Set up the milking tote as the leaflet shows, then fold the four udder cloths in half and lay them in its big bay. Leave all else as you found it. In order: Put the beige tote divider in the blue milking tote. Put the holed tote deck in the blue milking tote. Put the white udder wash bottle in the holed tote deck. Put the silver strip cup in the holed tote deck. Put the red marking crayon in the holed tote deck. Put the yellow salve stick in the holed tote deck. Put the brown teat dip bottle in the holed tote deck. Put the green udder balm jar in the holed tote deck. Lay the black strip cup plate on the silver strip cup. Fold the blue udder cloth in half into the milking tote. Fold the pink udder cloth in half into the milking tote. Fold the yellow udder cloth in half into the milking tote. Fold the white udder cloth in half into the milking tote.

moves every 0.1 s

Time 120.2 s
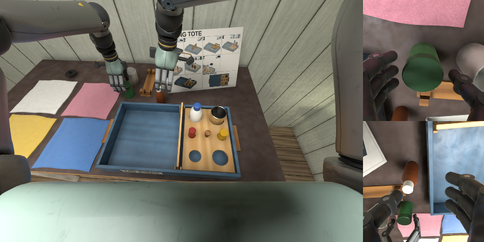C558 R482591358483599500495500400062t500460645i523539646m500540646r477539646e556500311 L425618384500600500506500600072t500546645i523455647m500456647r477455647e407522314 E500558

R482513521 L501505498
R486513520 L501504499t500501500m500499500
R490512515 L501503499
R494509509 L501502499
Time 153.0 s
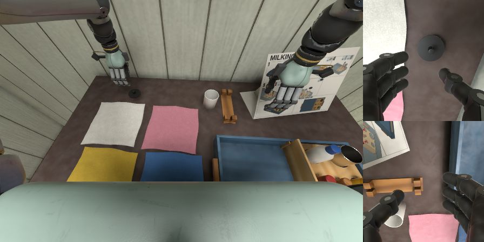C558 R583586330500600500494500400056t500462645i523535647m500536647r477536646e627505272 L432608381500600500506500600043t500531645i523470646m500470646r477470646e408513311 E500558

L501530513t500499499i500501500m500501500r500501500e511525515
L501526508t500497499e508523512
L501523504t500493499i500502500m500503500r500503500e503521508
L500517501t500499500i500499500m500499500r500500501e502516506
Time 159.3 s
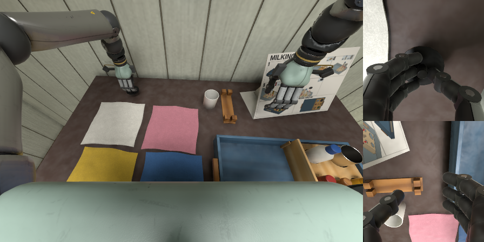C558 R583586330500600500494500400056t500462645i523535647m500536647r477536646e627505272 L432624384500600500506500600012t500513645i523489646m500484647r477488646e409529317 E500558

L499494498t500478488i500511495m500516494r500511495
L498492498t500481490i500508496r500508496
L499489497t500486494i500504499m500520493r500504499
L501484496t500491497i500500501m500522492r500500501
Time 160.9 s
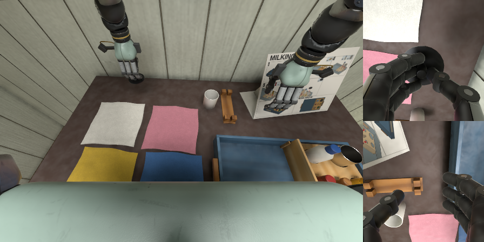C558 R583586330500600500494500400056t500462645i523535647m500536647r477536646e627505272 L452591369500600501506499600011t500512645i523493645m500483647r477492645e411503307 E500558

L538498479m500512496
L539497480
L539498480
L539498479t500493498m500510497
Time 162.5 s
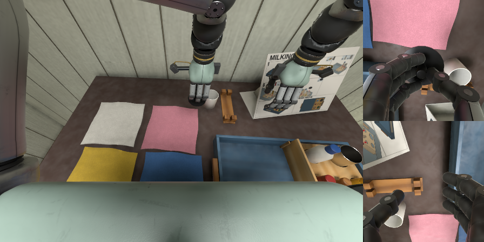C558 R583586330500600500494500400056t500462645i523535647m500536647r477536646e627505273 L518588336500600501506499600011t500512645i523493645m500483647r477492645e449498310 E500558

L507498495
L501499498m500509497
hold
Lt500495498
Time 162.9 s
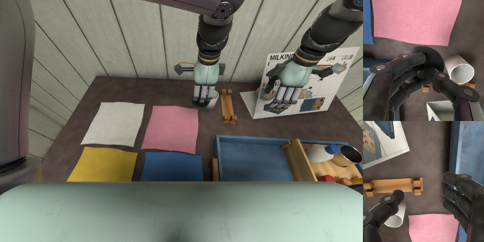C558 R583586330500600500494500400056t500462645i523535647m500536647r477536646e627505272 L520588335500600500506500600011t500512645i523493645m500483647r477492645e451498310 E500558

hold
Lm500510497
hold
L498499499
Li500499500
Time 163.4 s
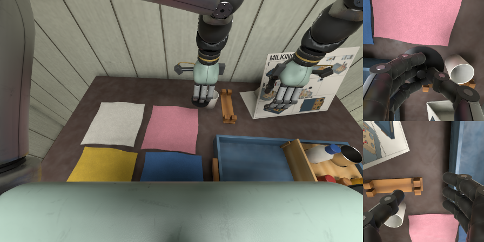C558 R583586330500600500494500400056t500462645i523535647m500536647r477536646e627505272 L520588335500600500506500600011t500512645i523493645m500483648r477492645e450498310 E500558

hold
hold
B499498500
B498494500
B496487500
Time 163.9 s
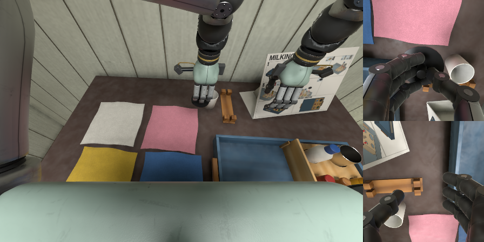C558 R583586330500600500494500400056t500462645i523535647m500536647r477536646e628505272 L520588335500600500506500600011t500512645i523492645m500483648r477492645e451498309 E500558

B493480500
B490473500
B488467500
B486461501
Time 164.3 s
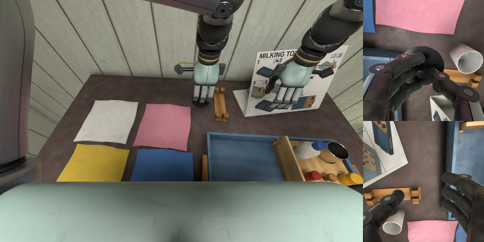C558 R583586330500600500494500400056t500462645i523535647m500536647r477536646e628505272 L520588335500600500506500600011t500512645i523492645m500483648r477492645e451498309 E500558

B484455501
B483450500
B481446500
B480442500
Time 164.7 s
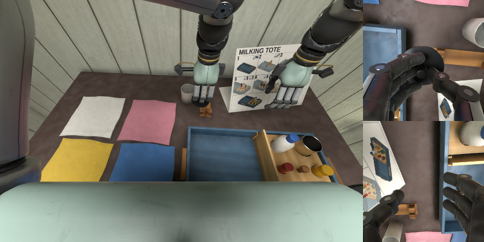C558 R583586330500600500494500400056t500462645i523535647m500536647r477536646e627505272 L520588335500600500506500600011t500512645i523492645m500483648r477492645e451498309 E500558

B479439501
B478438501
B477435500
B476433500
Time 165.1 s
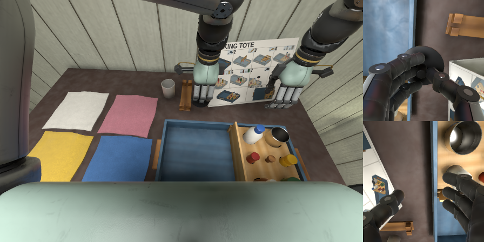C558 R583586330500600500494500400056t500462645i523535647m500536647r477536646e628505272 L520588335500600500506500600011t500512645i523492645m500483648r477492645e451498309 E500558

B477434501
B477434500
B478436500
B478437501
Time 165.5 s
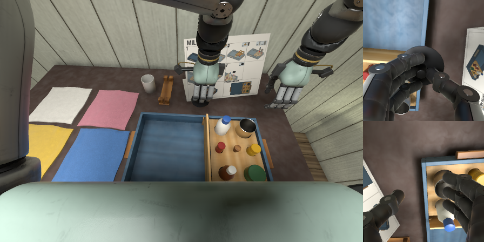C558 R583586331500600500494500400056t500462645i523535647m500536647r477536646e627505273 L520588335500600500506500600011t500512645i523492645m500483648r477492645e450498310 E500558

B479440501
B480443500
B482449500
B483453500
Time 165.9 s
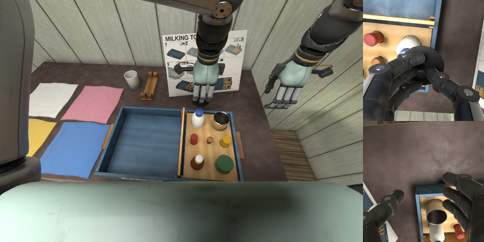C558 R583586331500600500494500400056t500462645i523535647m500536647r477536646e626505273 L519588335500600500506500600011t500512645i523492645m500483648r477492645e449498310 E500558

B485457500
B486462501
B489469501
B491475500
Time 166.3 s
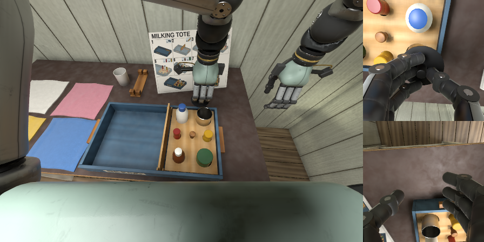C558 R583586331500600500494500400056t500462645i523535647m500536647r477536646e626505273 L519588335500600500506500600011t500512645i523492645m500483648r477492645e449498310 E500558

B494481500
B496489500
hold
hold
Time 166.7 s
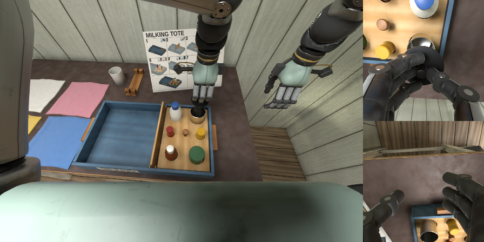C558 R582586331500600500494500400056t500462645i523535647m500536647r477536646e626505273 L519588335500600500506500600011t500512645i523492645m500483648r477492645e449498310 E500558

hold
hold
hold
L501503498
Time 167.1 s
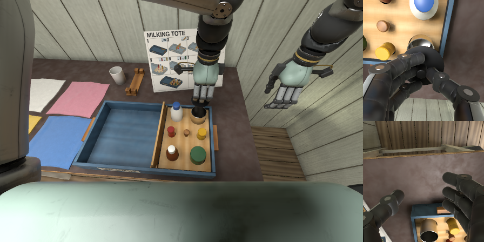C558 R583586330500600500494500400056t500462645i523535647m500536647r477536646e627505272 L520588335500600500506500600011t500512645i523492645m500483648r477492645e451498310 E500558

L500507498
L499513498
L499518498499500501500
L499520498
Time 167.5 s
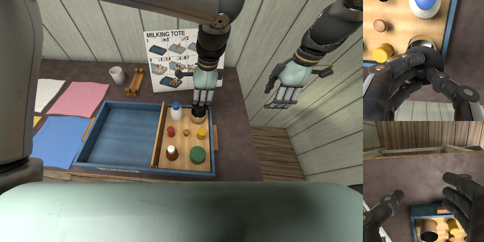C558 R583586330500600500494500400056t500462645i523535647m500536647r477536646e627505273 L520594335499600500506500600011t500512645i523492645m500483648r477492645e452501312 E500558

L500518498
L499515498
L499512499
L499509499
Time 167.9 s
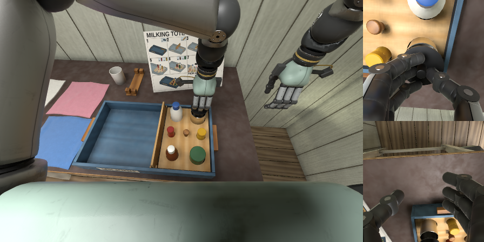C558 R583586330500600500494500400056t500462645i523535647m500536647r477536646e627505272 L520601335499600499506501600011t500512645i523492645m500483648r477492645e452505314 E500558

L499506499
hold
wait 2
L499499499
L499500499
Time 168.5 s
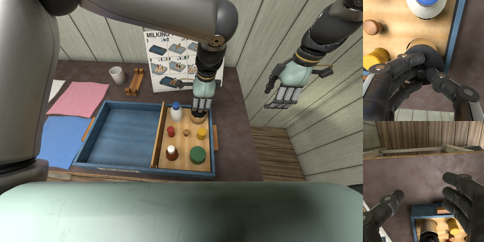C558 R583586330500600500494500400056t500462645i523535647m500536647r477536646e627505272 L520603335499600499506501600011t500512645i523492645m500483648r477492645e452506314 E500558

L499501499
L499502498
L499502498
L499503498
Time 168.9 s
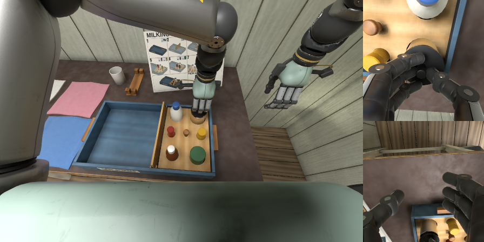C558 R583586330500600500494500400056t500462645i523535647m500536647r477536646e627505272 L520604334499600499506501600011t500512645i523492645m500483648r477492645e452507314 E500558

L499503499
L499503499
L499503499
L499503499
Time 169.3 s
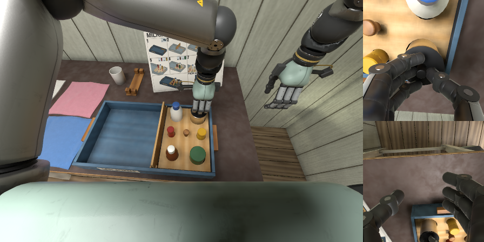C558 R583586330500600500494500400056t500462645i523535647m500536647r477536646e627505272 L520605334499600499506501600011t500512645i523492645m500483648r477492645e453508315 E500558

hold
L499500499
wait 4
L499500498
hold
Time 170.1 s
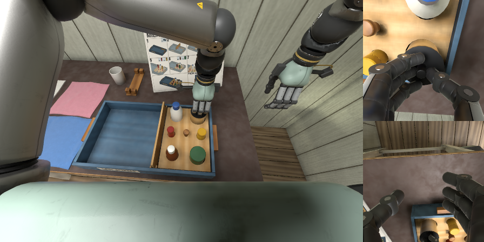C558 R583586330500600500494500400056t500462645i523535647m500536647r477536646e627505272 L520606334499600499506501600011t500512645i523492645m500483648r477492645e453508315 E500558

L499500499
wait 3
Lt500497499m500506498
Lt500499500m500501500
Lt500501500i500499500m500499500r500499500
hold
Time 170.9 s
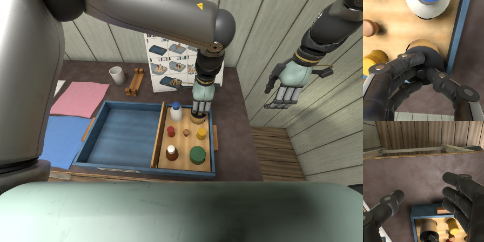C558 R583586330500600500494500400056t500462645i523535647m500536647r477536646e627505272 L520606334499600499506501600014t500513645i523492645m500482648r477491645e453508315 E500558

L499500499t500501500i500498500m500499500r500498500
Lt500502500i500498500m500499500r500498500
Lt500506499i500494500m500495499r500494500
Lt500509500i500490501m500493499r500490501
Lt500511500i500487501m500492499r500488501
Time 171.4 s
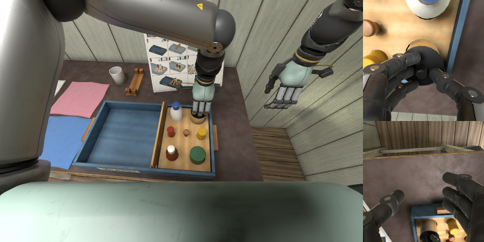C558 R583586330500600500494500400056t500462645i523535647m500536647r477536646e627505272 L520607334499600499506501600025t500519645i523485646m500477647r477484646e453508315 E500558

Lt500508500m500496499r500490501
Lm500499500
Li500497500m500502500
hold
hold
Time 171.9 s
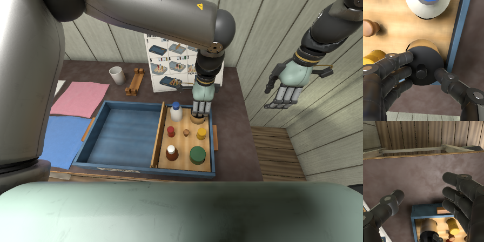C558 R583586330500600500494500400056t500462645i523535647m500536647r477536646e627505272 L520607334499600499506501600032t500525645i523476646m500475647r477477646e453508315 E500558

R496499500 L499494499
R493499500 L499488499
R489500502 L499481499
R486500503 L498475498
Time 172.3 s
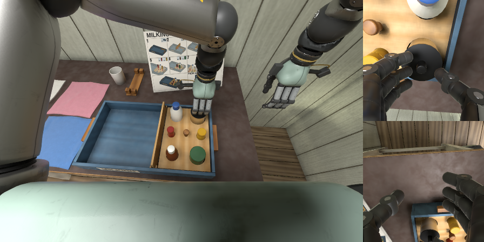C558 R581587331500600500494500400056t500462645i523535647m500536647r477536646e626504274 L520602334499600499506501600032t500525645i523476646m500476647r477476646e452506314 E500558

R484500504 L497472498
R484500504 L494473499t500502500i500498500m500498500r500498500
R484501504 L489478500e494486492
R484501504 L484485502
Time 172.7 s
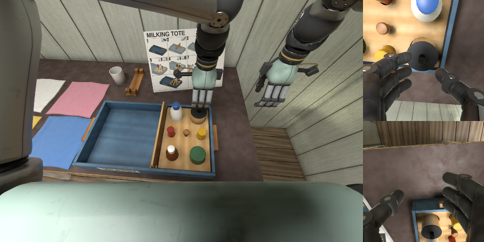C558 R574587333500600500494500400056t500462645i523535647m500536647r477536646e622503279 L518591334499600500506501600034t500527645i523475646m500475647r477475646e449500311 E500558

R480500504 L480491504t500503500i500497500m500497500r500497500
R476500505t500499500i500501500m500501500r500501500 L478496506t500502500i500498500m500499500r500498500
R471500506 L476498505t500504500i500496500m500496500r500496500
R466499506i500502500m500502500e477491519 L476498504t500502500i500499500m500499500r500498500
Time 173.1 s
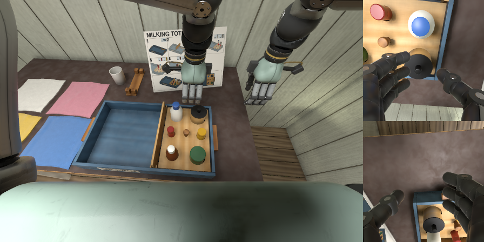C558 R564588336500600500494500400056t500462645i523536647m500536647r477536646e616501285 L509589337499600499506501600038t500529645i523472647m500473647r477473646e441498310 E500558

R465499505e475491518 L477498504t500504500i500496500m500496500r500496500
R465499505t500498500i500502500r500502500 L477498504t500502500i500499500m500499500r500499500
R465501505m500501500 L477498504499500500500t500505500i500496500m500496500r500496500
R465501505m500502500 L478498504t500501500i500499500m500499500r500499500
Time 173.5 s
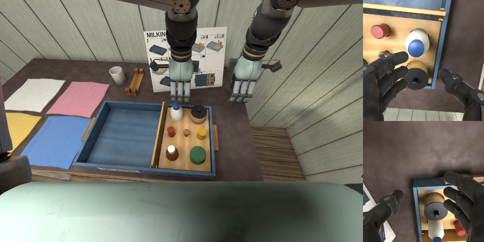C558 R550588339500600500494500400059t500461644i523538646m500537647r477538646e605498293 L500588339499600499506501600044t500532645i523470647m500470647r477470647e434497309 E500558

R465502505499500500500i500501500 L479499504t500504500i500496500m500495500r500496500
R464500505t500499500i500501500r500501500 L479499504t500501500i500498500m500498500r500498500
R464500505 L479499504t500505500i500495500m500495500r500495500
R465500505t500498500i500502500m500501500r500502500e471498514 L479499504t500502500i500499500m500499500r500499500
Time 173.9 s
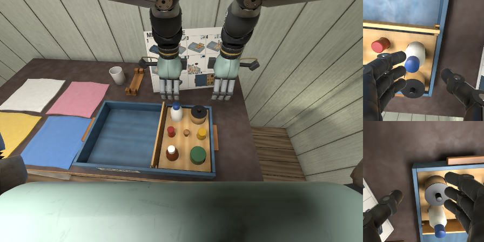C558 R535588342501600499494499400061t500460644i523538646m500539646r477538646e593497300 L491588341499600498506502600050t500535645i523467647m500466647r477467646e427498308 E500558

R465500505e470498513 L478499504t500505500i500496500m500496500r500496500
R467500505e470500512 L478499504t500502500i500499500m500499500r500499500
R474500503 L484499503t500505500i500495500m500496500r500495500
R482499501500500501500 L490499501m500496500
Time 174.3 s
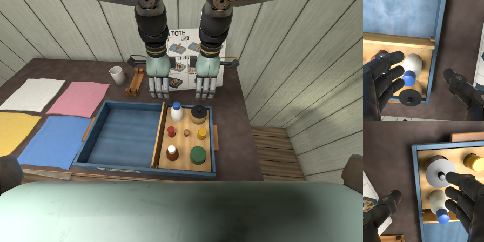C558 R521589344501600499494499400063t500459644i523540646m500539646r477540646e582496305 L483588343500600498506502600056t500538645i523464646m500464647r477464646e421498307 E500558

R491499500 L495498500i500496500
L499499499
hold
hold
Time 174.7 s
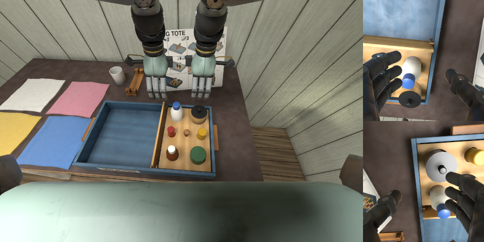C558 R519589344500600499494499400063t500459644i523540646m500539646r477540646e580497306 L481588344499600498506502600062t500541645i523460646m500461647r477461646e419498306 E500558

hold
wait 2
R501500499
hold
hold
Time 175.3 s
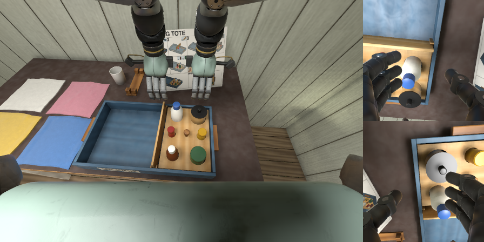C558 R519589344500600499494499400063t500459644i523540646m500539646r477540646e580497306 L481588344499600498506502600063t500541645i523460646m500460647r477461646e419498306 E500558

hold
B500502500
B499507500
B497514500
R498499498 B495521500
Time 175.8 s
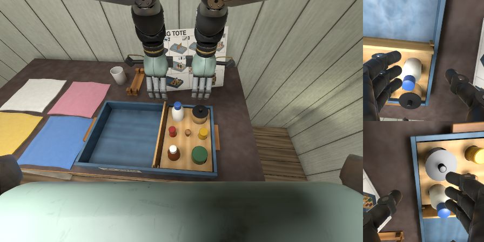C558 R519589344499600498494498400063t500459644i523540646m500539646r477540646e579497305 L481588344499600498506502600063t500541645i523460646m500460647r477461646e418498306 E500558

B494528500
B493534499
B491541499
B490547499
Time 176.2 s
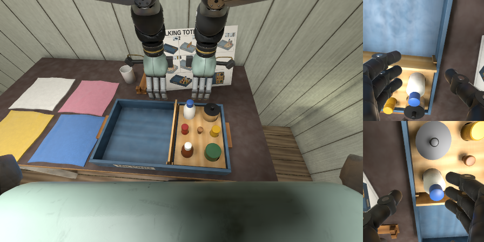C558 R519589344500600499494498400063t500459644i523540646m500539646r477540646e580497305 L481588344499600498506502600063t500541645i523460646m500460647r477461646e419498306 E500558

B489551499
B488556500
B487561500
B487564499
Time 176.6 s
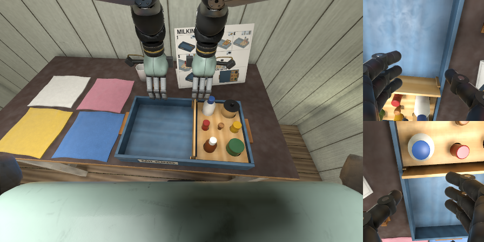C558 R519589344500600499494498400063t500459644i523540646m500539646r477540646e580497306 L481588344499600498506502600063t500541645i523460646m500460647r477461646e419498306 E500558

B486567499
R499499499 B485569499
B485570499
B486569499
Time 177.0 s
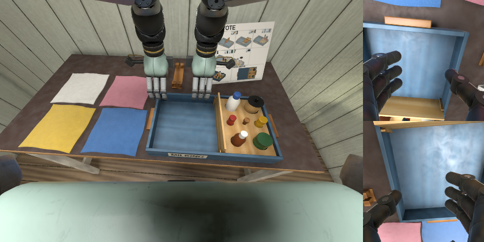C558 R519589344500600499494499400063t500459644i523540646m500539646r477540646e581497306 L481588344499600499506502600063t500541645i523460646m500460647r477461646e420498306 E500558

B485571499
B485569499
B486567499
B486565499
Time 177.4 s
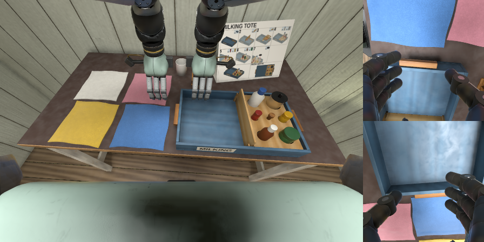C558 R519589344500600499494499400063t500459644i523540646m500539646r477540646e580497306 L481588344499600498506502600063t500541645i523460646m500460647r477461646e420498306 E500558

B487561499
B488558500
B489554499
B490547499
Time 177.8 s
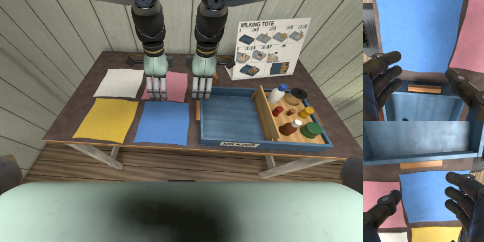C558 R519589344500600499494499400063t500459644i523540646m500539646r477540646e581497306 L481588344500600499506502600063t500541645i523460646m500460647r477461646e420498306 E500558

L502499499 B491542500
B492536500
B494530499
B495523499
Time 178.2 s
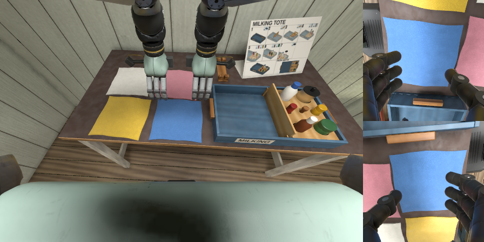C558 R519589344500600499494499400063t500459644i523540646m500539646r477540646e581497306 L481588344500600499506502600063t500541645i523460646m500460647r477461646e420498307 E500558

B497515500
B498509500
hold
hold
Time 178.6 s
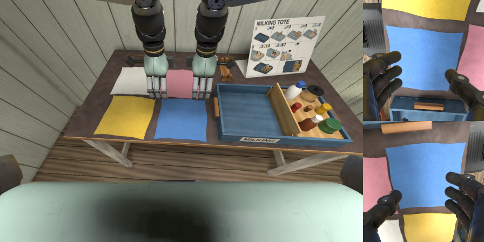C558 R519589344500600499494499400063t500459644i523540646m500539646r477540646e581497306 L481588344500600498506502600063t500541645i523460646m500460647r477461646e420498306 E500558

hold
hold
hold
R500508498 L499508498
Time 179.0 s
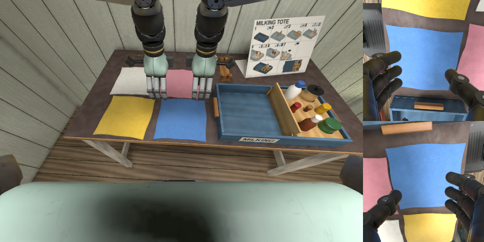C558 R519589344500600499494499400063t500459644i523540646m500539646r477540646e580497306 L481588344499600498506502600063t500541645i523460646m500460647r477461646e419498306 E500558

R500518497 L500518498
R500532496 L501533499
R500542495 L502544499
R500547495 L501548500
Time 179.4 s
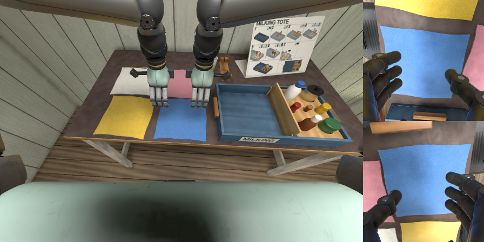C558 R519602343500600498494498400063t500459644i523540646m500539646r477540646e581504310 L481601344499600498506502600063t500541645i523460646m500460647r477461646e420505311 E500558

R500546495e496524514 L501548500e504526514
R501546494 L501547498501500499500e504525513
R501543494 L500543497
R501535496 L500534497
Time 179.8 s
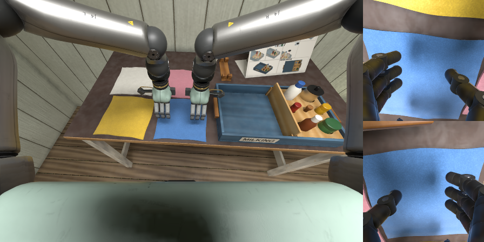C558 R519622341500600498494498400063t500459644i523540646m500539646r477540646e579514316 L482622343500600498506502600063t500541645i523460646m500460647r477461646e421516317 E500558

R500524498 L501524499
R500517499 L501517500
R500514499 L500514500
R500510499 L500510500
